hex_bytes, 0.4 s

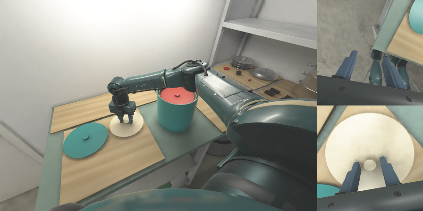R -164 493 430, 0 100 0, 99 0 -16, 39. L -449 243 80, 0 100 0, 82 0 57, 50. Base. Head -35 42. Camera 524, 0 67 74, 100 0 0

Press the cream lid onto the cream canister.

8008008007FE8017EFFF48008008008008008008A8800800800800800
